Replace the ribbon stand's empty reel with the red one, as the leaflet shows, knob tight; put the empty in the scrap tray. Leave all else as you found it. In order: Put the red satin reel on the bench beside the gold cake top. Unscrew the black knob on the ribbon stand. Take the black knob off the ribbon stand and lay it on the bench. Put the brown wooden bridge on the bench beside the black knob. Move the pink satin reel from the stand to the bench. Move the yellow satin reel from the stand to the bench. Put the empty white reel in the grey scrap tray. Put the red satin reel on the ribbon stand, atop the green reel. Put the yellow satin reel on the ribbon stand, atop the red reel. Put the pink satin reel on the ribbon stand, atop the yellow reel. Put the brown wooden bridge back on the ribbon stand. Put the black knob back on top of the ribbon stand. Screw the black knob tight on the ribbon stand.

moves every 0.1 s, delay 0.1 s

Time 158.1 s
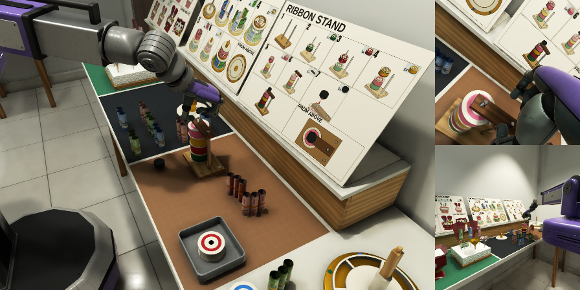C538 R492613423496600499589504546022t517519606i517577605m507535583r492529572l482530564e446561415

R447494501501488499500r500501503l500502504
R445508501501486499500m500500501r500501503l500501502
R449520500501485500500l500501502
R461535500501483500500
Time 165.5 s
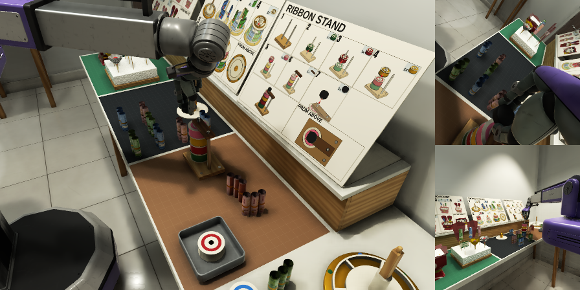C538 R485609430500600500447500585025t515524622i524564623m506565622r492529566l483531559e478557414

R510511502500493500500
R503507500500497499500t501507498m500497499
Rt501506499i500497500r500500499l501500502
Rm500498500r500501500
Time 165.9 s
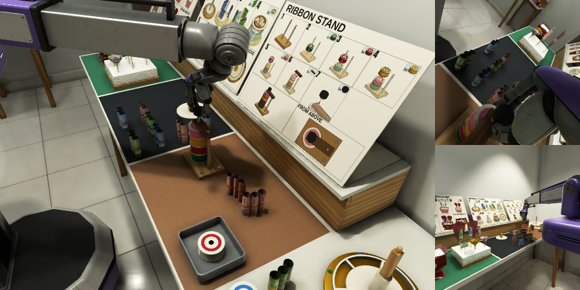C538 R490612431500600500437500578025t515524622i524564623m506565622r492529566l483531559e486561416

R499498500500500500500r500501501l501500503
hold
R498501500
R497503501
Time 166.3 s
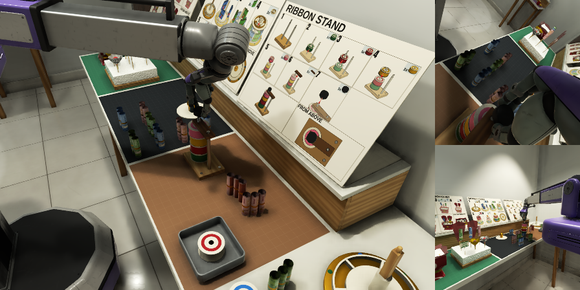C538 R490612431500600500437500578026t515524622i524564623m506565623r492530568l483531561e486560416

R497505500
R498505500
R499504500
hold
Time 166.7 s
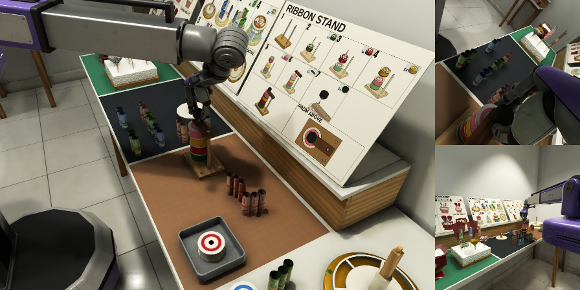C538 R490614431500600500437500578026t515524622i524564623m506565623r492530568l483531561e485562417

R499500500
hold
hold
R499500500500504501500t501508498i499496499m500496498r499500500l500500502
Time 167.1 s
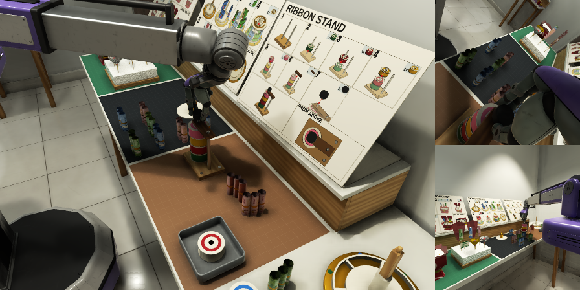C538 R490615431500600500437500578026t515524622i524564623m506565623r492530568l483531561e485563417

R499501500500508501500t501513497i498494499m500494498r499500498l501500500
R499502500500510500500t501514496i498493498m500493497r500500496l501500498
R499502500500510500500t501515496i499493498l501500497
R499501500500514500500r500500496
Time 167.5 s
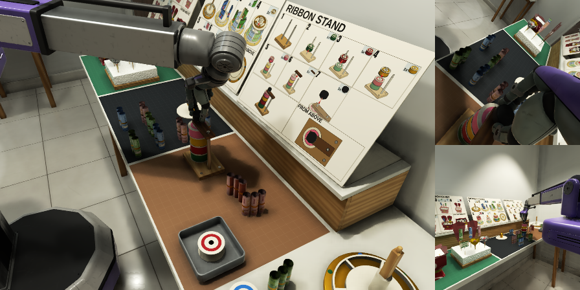C538 R490615431499600500446500584025t515525622i523563623m506564623r492530567l483531560e484563415

R499500500500520500500r500499497l501500498
R499499501500534499500
R500500501500548499500
R500499501500557500500t503516496i498492498m499492497r499500498
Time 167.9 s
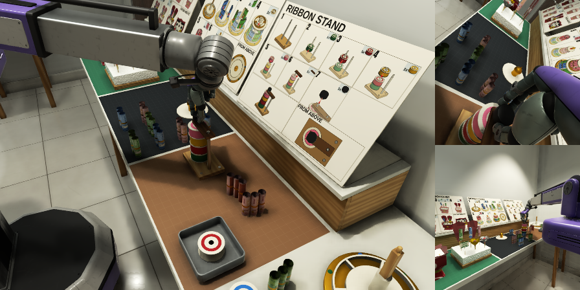C538 R490616431499600499479500598024t514525622i524563623m507565622r492529564l483530557e477564412

R500499501500559500500t503517495i498491498m499491497
R501499500500559499500t504519494i498490498m499490496
R501499500500559499500
R501499500500559499500m500491497
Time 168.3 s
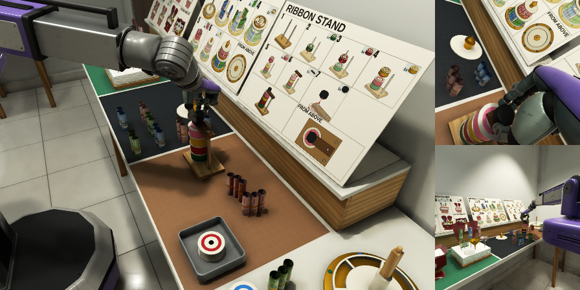C538 R490616431498600500556501583024t515525622i524563623m506564622r492529564l483531557e457564412

R500499500500559499500
R500499500499559499500
R500499500499559499500
R500499500498558499500
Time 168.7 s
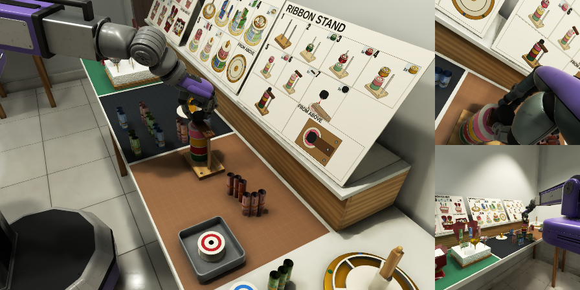C538 R490616431498600502599501517023t515525622i524563623m506564623r492529564l483531557e441563424

R500499499498557499500
R500499499498557500500
R500499499499558500500
R500499499498559500500
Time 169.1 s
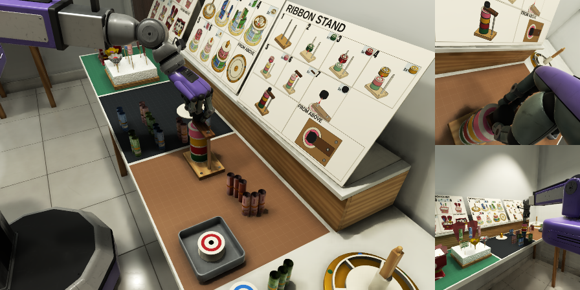C538 R491616431500600503582501442023t515525622i524563623m506564623r492529564l483531557e440563442

R499499499498560501500
R499499499499560501500
R499499499499559501500
R499499499499559502500
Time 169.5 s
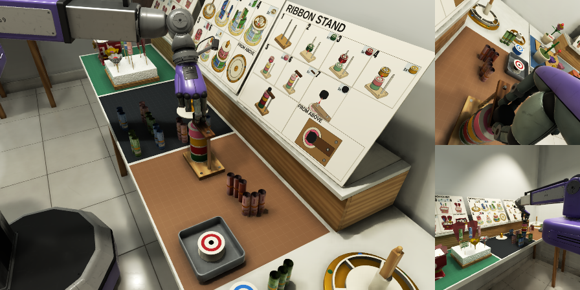C538 R490616431502600502513501401023t515525622i524563623m506564623r492529564l483531557e455563454

R499499500500559502500
R499499500500559502500
R499498500500556502500
R499498500500538502500
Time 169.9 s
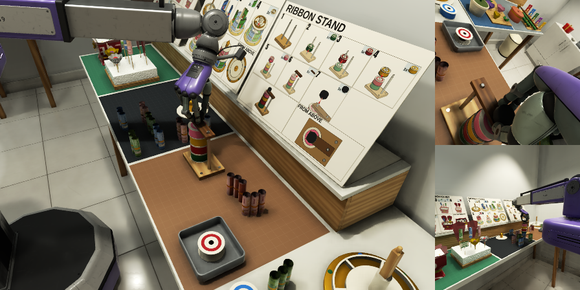C538 R490616430502600500438501422023t515525622i524563623m506564623r492529564l483531557e476564454

R499498500500517501500
hold
hold
R500498500t501515496i499492498m500492497r500500499
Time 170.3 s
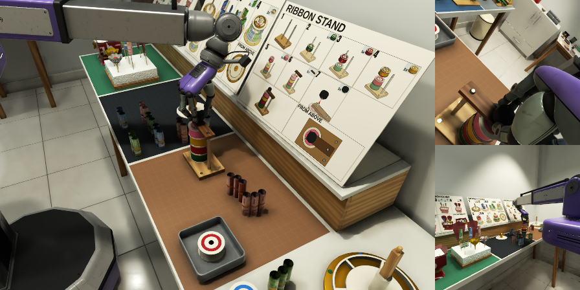C538 R490616430501600499421500439023t515525622i524563623m506564623r492529564l483531557e484564450

R500498501501499501500t500506499i500497500m500497499l501500500
Rt500499500i499500500m500501500r499500500l499500500
R500498501501498500500i499500500r499500500l500500501
R500498502500492500500t500499500i499500500r499500500l501500500
R500498502500484500500t500499500m500500499r501500500l501500500
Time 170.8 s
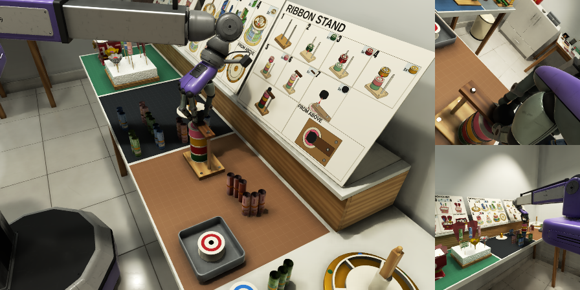C538 R490616431500600500422500438027t515524622i524565623m506566623r492529564l482530557e485564450

R499498501500467500500t500497500i500501500m500502500
R499499500500451499500t500494500i500506499m500507499r500500503l500500502
R499499501500441499500t500494500i500512499m500509499r499501507l500500505
R499499500499439500500t500497500i500511498m500507499r499501506l500501510
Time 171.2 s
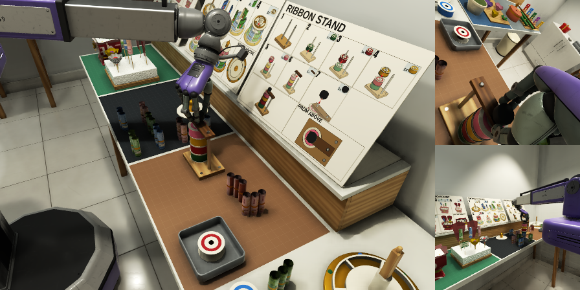C538 R490616431500600501453501412033t515522622i524568624m506570623r493529565l482530557e475563455

R499498500499438499500t501500500i500504500m500502500l500501507
R499498500500438499500t500502500r500501507l500501505
R498498500500439499500i500497501r500501506
R498499499500439499500t500501500l500501502
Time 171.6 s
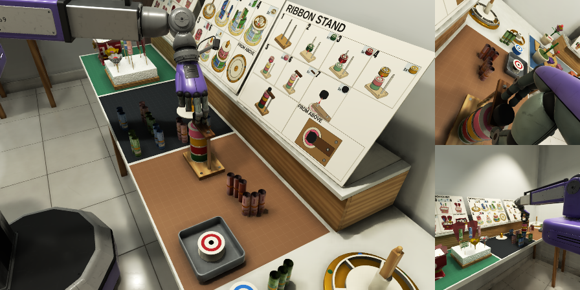C538 R490616431499600501534501406042t515519622i524577623m506576623r492530572l482531565e453563454

R499499499500440498500r500501503l500501505
R499499499501441498500
R499499499501442498500
R499499499501442499500
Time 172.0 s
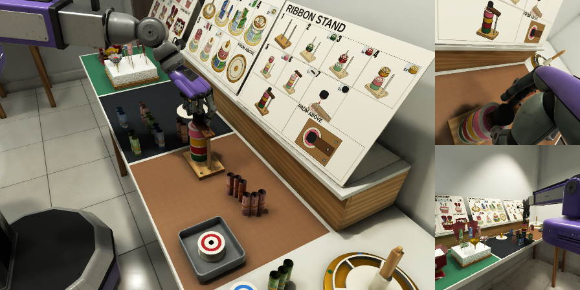C538 R490616431498600500592502461040t515520622i524575623m506575623r492531578l482532570e439563440

R500499498501441499500
R500499498501440499500
R500499499502439499500
R500499500502439499500
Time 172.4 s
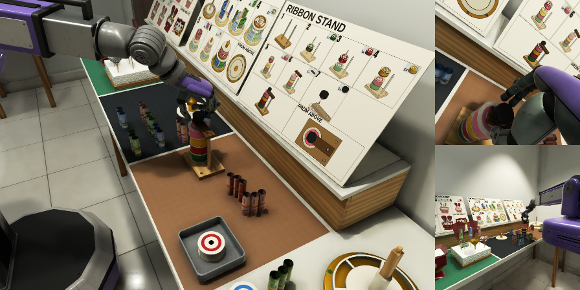C538 R490616431499600499592502539040t515520622i524575623m506575623r492531578l482532570e442563423

R500499499502438500500
R500499499501438500500
R500499499501439501500
R500499500501439501500
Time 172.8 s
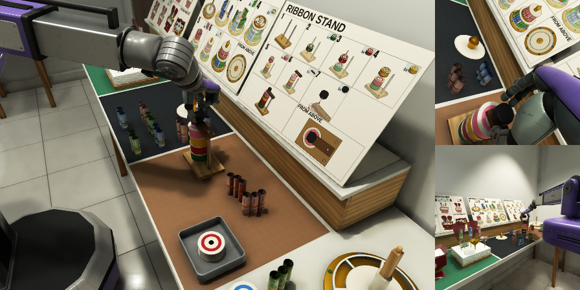C538 R490616431500600499532501595040t515520622i524575623m506575623r492531578l482532570e460563411

R500499500501439501500
R500499500500440501500
R500499500500458501500
R499498500500480501500
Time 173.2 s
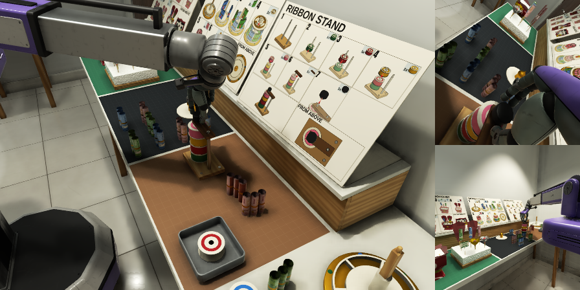C538 R490616431501600500452500588040t515520622i524575623m506575623r492531578l482532570e482564414

hold
R499499500500499501500
hold
hold
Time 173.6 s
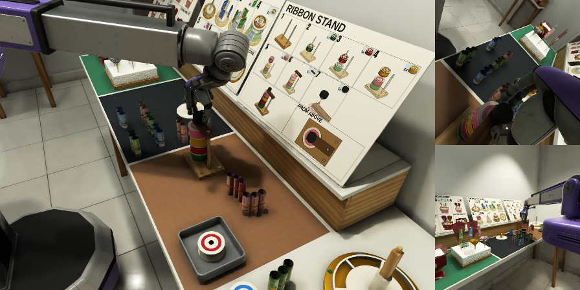C538 R490615431500600500437500578040t515520622i524575623m506575623r492531578l482532570e486564416

Rt500502500i500495500m500498500
Rt500505500i500493500m500496500
Ri500493500m500496500
Rt500504500i500493500m500496500
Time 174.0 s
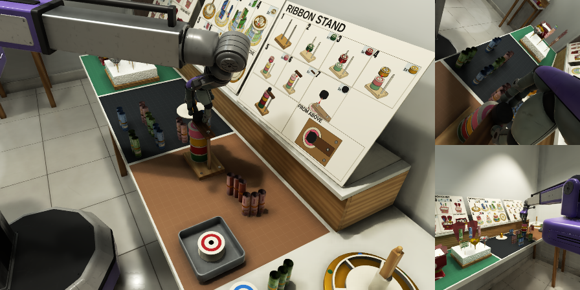C538 R491616431499600500437500578036t515522622i524571623m506573623r492531578l482532570e486564416

Rt500504500i500493499m500496500
Rt500504500i500498499m500496500
Rt500499500m500496500
Rt500499500m500496500
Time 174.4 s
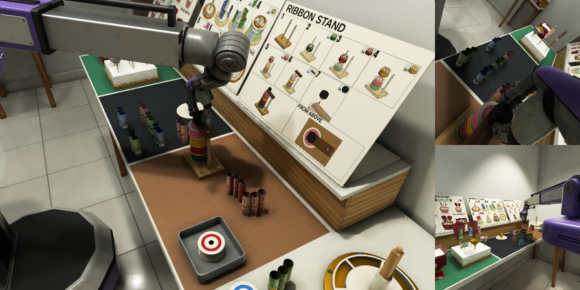C538 R490616431499600500437500578028t515525622i524567623m506568623r492531578l482532570e486564416

R499499500500509500500t500504499i499498500m500499500
R499499499500530500500t501512497i499494499m500496498r500499497l501500498
R499499499500549500500t502518495i499491499m500493497r500499496l501499496
R499499499500559500500t502519494i499489498m500491497r500499496l502499496
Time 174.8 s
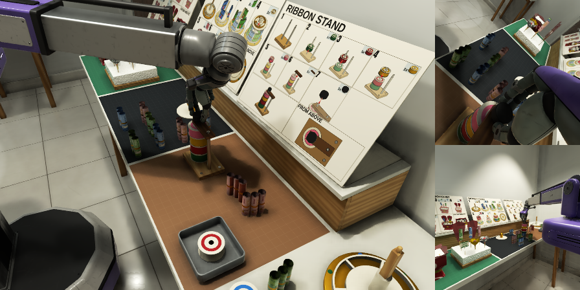C538 R491616431499600500451500587027t515526622i524568623m506567623r492531578l482532570e483564414

R498499500500561499500i498489498m500491497r500499496l502499496
R498498500500561499500m500491497r500499496l502500496
R499498500500561499500t503518494r500499496l501499496
R499499500500562499500t504519494r500499496l501499496
